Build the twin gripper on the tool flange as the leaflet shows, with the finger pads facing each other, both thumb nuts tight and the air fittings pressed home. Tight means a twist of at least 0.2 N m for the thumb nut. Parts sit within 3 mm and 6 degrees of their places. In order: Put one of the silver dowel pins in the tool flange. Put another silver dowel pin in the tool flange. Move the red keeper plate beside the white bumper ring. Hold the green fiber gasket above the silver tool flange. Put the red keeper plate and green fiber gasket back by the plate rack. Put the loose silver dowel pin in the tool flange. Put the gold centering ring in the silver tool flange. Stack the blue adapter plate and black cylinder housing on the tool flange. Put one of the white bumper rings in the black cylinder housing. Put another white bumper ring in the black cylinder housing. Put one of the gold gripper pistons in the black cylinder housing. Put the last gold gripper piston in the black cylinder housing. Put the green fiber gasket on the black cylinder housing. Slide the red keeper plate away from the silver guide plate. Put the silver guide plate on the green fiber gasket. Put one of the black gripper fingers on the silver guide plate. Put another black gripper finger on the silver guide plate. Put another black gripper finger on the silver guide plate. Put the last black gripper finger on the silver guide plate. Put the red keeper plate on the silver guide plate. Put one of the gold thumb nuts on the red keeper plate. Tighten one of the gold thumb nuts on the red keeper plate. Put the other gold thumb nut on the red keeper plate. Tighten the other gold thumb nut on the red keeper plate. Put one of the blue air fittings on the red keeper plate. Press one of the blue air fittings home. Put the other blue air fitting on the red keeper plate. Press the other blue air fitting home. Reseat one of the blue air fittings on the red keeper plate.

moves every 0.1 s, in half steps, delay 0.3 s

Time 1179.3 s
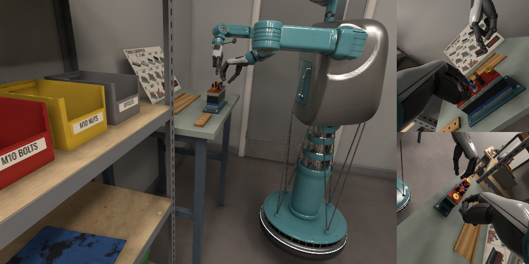C522 R530546607502599511471511405000t532578595i529610622m506540564e596497656 L539550558470595509591531472013t515467624i524440625m506439625e560499476

L485500510495500480500
L484502508495500480500
L484504508495500480500
L486506507494500483500
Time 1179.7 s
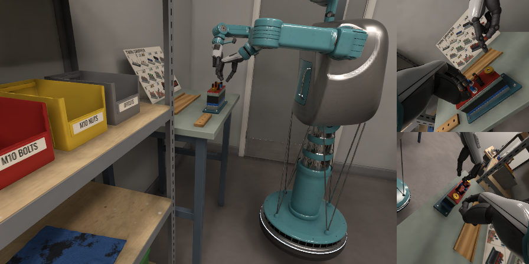C522 R530546607502599511471512405000t532578595i529610622m506540564e596497656 L536549560484599505595517472013t515467624i524440625m506439625e560498478

L487510506497500488500
L493510503499500494500
L496510502
Le501496502
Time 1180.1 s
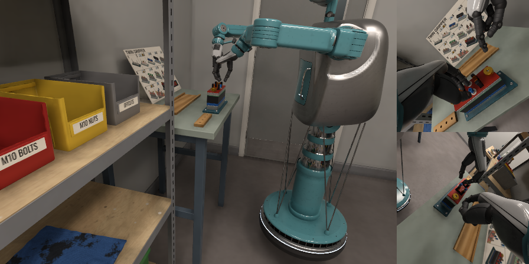C522 R530546607502599511471512405000t532578595i529610622m506540564e596497656 L533550561498600500596502472013t515467624i524440625m506439625e560497480

hold
hold
hold
hold
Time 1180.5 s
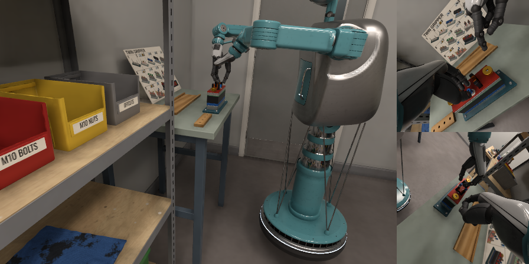C522 R530546607502599511471512405000t532578595i529610622m506540564e596497656 L532552562501600500596499472013t515467624i524440625m506439625e560498481

L500502500501500502500
L500504500500500504500
L502506499501500506500
L502508499503500507500
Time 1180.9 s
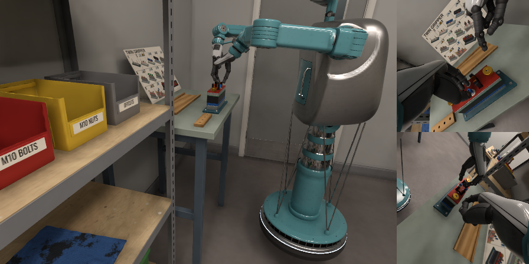C522 R530546607502599511471512405000t532578595i529610622m506540564e596497656 L532552562501600500596499472013t515467624i524440625m506439625e560498481

L500508500503500507500
L502508499502500508500
L502508499502500508500
L500508500501500506500
